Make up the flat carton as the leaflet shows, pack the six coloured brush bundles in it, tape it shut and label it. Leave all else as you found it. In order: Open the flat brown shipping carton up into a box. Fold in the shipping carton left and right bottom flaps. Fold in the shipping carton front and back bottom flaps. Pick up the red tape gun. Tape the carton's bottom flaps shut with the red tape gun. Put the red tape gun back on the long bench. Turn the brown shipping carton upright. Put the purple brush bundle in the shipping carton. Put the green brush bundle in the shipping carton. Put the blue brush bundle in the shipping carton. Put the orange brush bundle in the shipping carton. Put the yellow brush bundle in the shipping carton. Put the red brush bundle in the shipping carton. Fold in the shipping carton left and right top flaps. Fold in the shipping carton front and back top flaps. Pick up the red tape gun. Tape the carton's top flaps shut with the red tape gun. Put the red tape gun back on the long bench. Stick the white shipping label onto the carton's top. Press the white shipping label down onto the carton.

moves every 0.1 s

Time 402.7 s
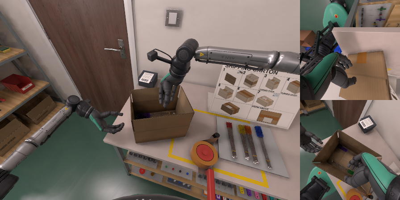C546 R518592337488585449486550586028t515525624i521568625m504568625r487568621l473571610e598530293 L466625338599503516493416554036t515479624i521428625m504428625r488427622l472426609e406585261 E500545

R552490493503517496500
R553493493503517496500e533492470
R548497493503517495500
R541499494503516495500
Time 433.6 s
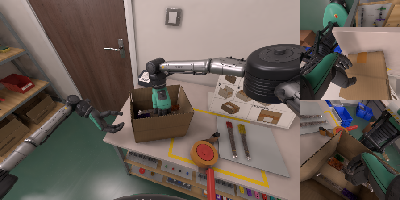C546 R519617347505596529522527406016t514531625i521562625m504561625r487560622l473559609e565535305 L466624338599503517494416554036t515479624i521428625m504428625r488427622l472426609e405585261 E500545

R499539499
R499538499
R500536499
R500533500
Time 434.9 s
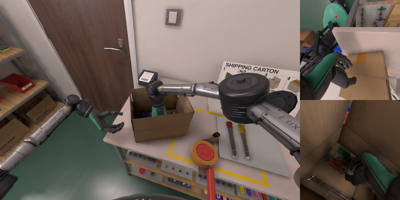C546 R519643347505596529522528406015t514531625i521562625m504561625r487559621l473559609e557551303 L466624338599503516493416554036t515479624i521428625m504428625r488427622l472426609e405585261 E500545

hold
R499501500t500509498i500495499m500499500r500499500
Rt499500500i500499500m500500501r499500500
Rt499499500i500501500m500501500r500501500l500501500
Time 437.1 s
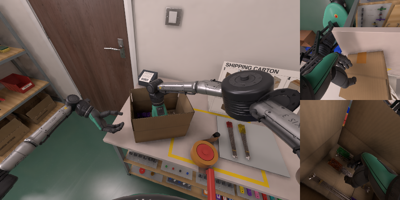C546 R519639346505596529522528406032t515525624i521568625m504575628r488570622l473570609e558549303 L466624338599503516493416554036t515479624i521428625m504428625r488427622l472426609e405585260 E500545

R500476501m500495498
R500470501m500493498
R500464499
R500460499
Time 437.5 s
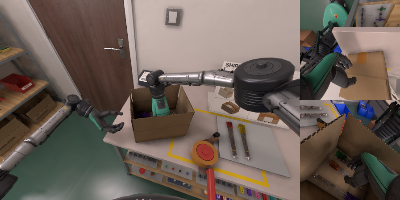C546 R519626347504595530522528407028t515525624i521568625m504569626r488569622l473570609e562542304 L466624338599503516493416554036t515479624i521428625m504428625r488427622l472426609e405585260 E500545

R500457500
R500456499
R500452499
R500448500
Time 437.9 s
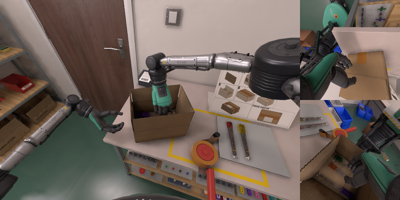C546 R519607346504595530522528407028t515525624i521568625m504569626r488569622l473570609e567533304 L466624338599503516493416554036t515479624i521428625m504428625r488427622l472426609e405585261 E500545

R501451500499499500500
R503460499499498499500
R503474499499498499500e502484498
R502488500
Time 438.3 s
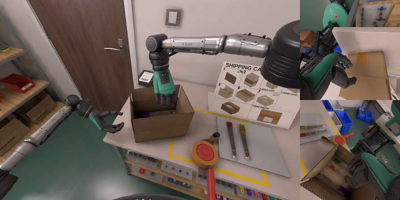C546 R520593346504596529525527407028t515525624i521568625m504569626r488569622l473570609e570525304 L466624338599503516493416554036t515479624i521428625m504428625r488427622l472426609e405585261 E500545

hold
hold
hold
R522494496499495499500t500498500i500502500m500502499r500502500l500502500
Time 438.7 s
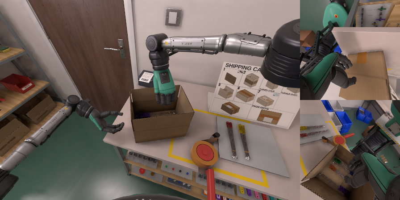C546 R520593346504596529525527407028t515525624i521568625m504569626r488569622l473571609e569524304 L466624338599503516493416554036t515479624i521428625m504428625r488427622l472426609e405585261 E500545

R544490491498490498500
R557491489497487498500
R557497489496486498500
R555501490496485497500
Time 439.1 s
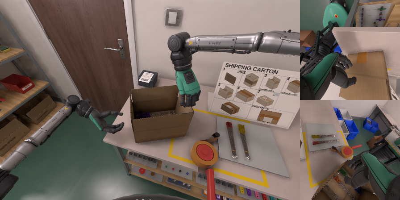C546 R542590342502597525543522412032t514523624i521570625m504571625r488571622l473572609e585521299 L465624338599503516494416554036t515479624i521428625m504428625r488427622l472426609e405585261 E500545

R551503491496484496500
R549505491496483496500
R548507492496483496500
R549510492496484496500e525499482
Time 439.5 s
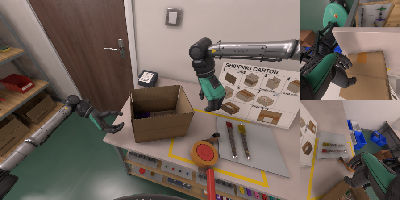C546 R563593339501598521564515424032t514523624i521570625m504571625r488571622l473572609e599521291 L466624338599503516493416554036t515479624i521428625m504428625r488427622l472426609e405585261 E500545

R548511492496484496500
R547512491496485496500
R547514490496486497500
R547518490497487497500
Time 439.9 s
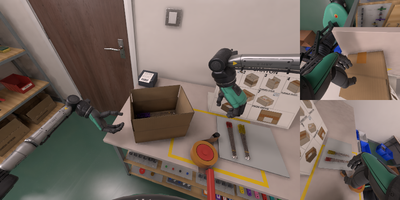C546 R583598335501599516579509439032t514523624i521570625m504571625r488571622l473572609e609521282 L466624338599503516493416554036t515479624i521428625m504428625r488427622l472426609e405585261 E500545

R547521490497488497500
R546524490497489497500
R546524490497489497500
R542526491498489497500
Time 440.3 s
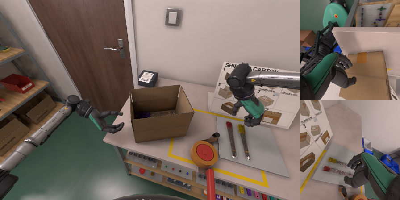C546 R602608331502599512588503453032t514523624i521570625m504571625r488571622l473572609e617525273 L466624338599503516493416554036t515479624i521428625m504428625r488427622l472426609e405585261 E500545

R538527492498489498500e512514481
R532527494498489498500e510517484
R526526495498491498500
R521526496499494498500e505516490
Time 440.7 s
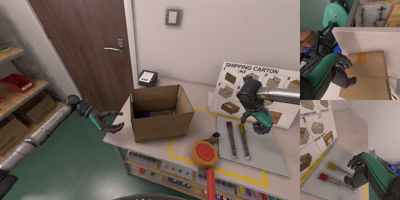C546 R614619328503600509594500466032t514523624i521570625m504571625r488571622l473572609e622531266 L466624338599503517493416554036t515479624i521428625m504428625r488427622l472426609e405585261 E500545

R519525497500496499500
R517525497500498499500
R514525498500499499500
R510525498500498499500
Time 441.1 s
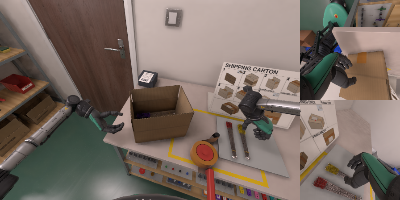C546 R621630327504600508595498469032t514523624i521570625m504571625r488571622l473572609e622536266 L466625338599503516493416554036t515479624i521428625m504428625r488427622l472426609e405585261 E500545

R506523498
R502514499
R500505500
hold
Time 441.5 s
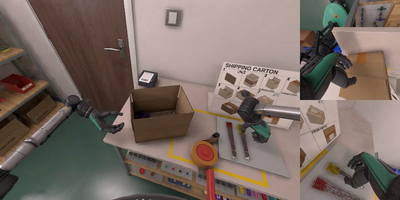C546 R622636327505600508595498470032t514523624i521570625m504571625r488571622l473572609e621538267 L466625338599503516493416554036t515479624i521428625m504428625r488427622l472426609e405585261 E500545

hold
R500507500
R501515500
R501518500
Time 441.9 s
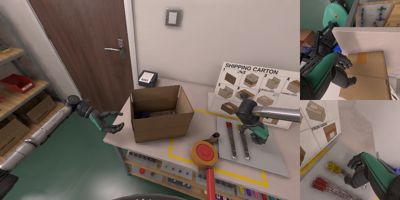C546 R623640327505600508595498470032t514523624i521570625m504571625r488571622l473572609e620539268 L466625338599503516493416554036t515479624i521428625m504428625r488427622l472426609e405585261 E500545

R500516500
R500513499
R500510499
R500507500
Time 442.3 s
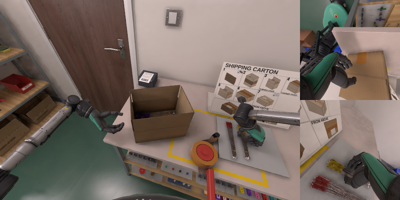C546 R622645327505600508595498470032t514523624i521570625m504571625r488571622l473572609e619542270 L466625338599503516493416554036t515479624i521428625m504428625r488427622l472426609e405585261 E500545

R500505500
R500503500
hold
Rm500500501
Rt501500501
Rt501502501i500498500m500498501r500497500l500497500
Rt501505500i500495500m500496500r500495500l500495500
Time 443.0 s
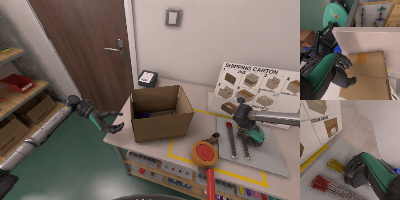C546 R623646327505600508595498470031t515523625i521570625m504570625r488570622l473572609e618542271 L466625338599503516493416554036t515479624i521428625m504428625r488427622l472426609e405585261 E500545

Rt500506500m500495500r500495500
Rt500506500i500495500m500495500r500495500l500496500
Rt500505500i500495500m500495500r500495500l500496500
Rt500505500i500495500m500495500r500495500l500496500
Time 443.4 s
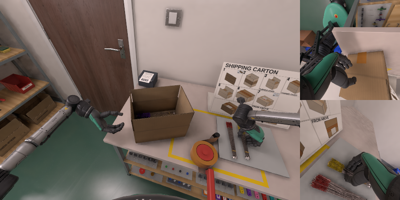C546 R623646327505600509595498470020t515529625i521563625m504564625r488564622l473566609e618542271 L466625338599503516493416554036t515479624i521428625m504428625r488427622l472426609e405585261 E500545

Rt500506499i500495500m500495500r500495500l500496500
Rt500501499i500499500m500495500r500495500l500496500
R501498500t500503499i500499500m501500500r500499500l499495500
R501495500t501510497i500496498m500499499r500498499l499495500
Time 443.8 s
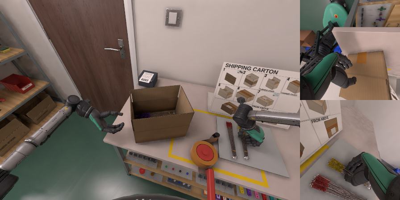C546 R623645327504600508595498470017t515529625i521561626m504560625r487559622l473561609e618542271 L466625338599503516493416554036t515479624i521428625m504428625r488427622l472426609e405585261 E500545

R500491500t501517496i500492498m500499499r500498499
R500488499t501520494i499490497m500496498
R500486500
R500485500i499489496m500495498
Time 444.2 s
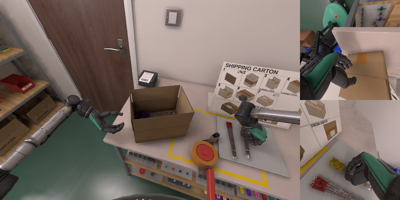C546 R623641327505600508595498470014t516532624i521562626m504561625r487560622l472557609e620541269 L466625338599503516493416554036t515479624i521428625m504428625r488427622l472426609e405585261 E500545

R501483500
R500482499
R500488500
R500495500
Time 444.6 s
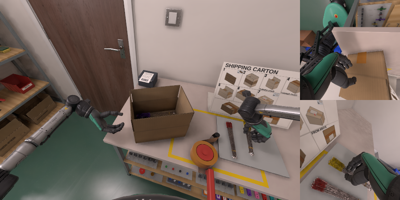C546 R623635327504600509595498470014t516532624i521562626m504561625r487559622l472557609e622538266 L466625338599503516493416554036t515479624i521428625m504428625r488427622l472426609e405585261 E500545

hold
hold
R497487501500501501500
R493474501501503501500
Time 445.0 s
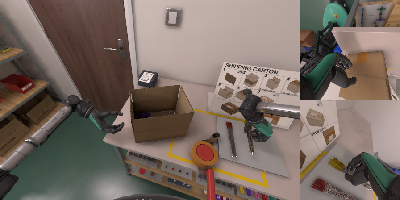C546 R622631327504600509595499469014t516532624i521562626m504561625r487559622l472557609e622538265 L466625338599503516493416554036t515479624i521428625m504428625r488427622l472426609e405585261 E500545

R489469502502504501500t500517494r501497499
R487471502501504501500
R484471504501504501500
R482471505501504502500
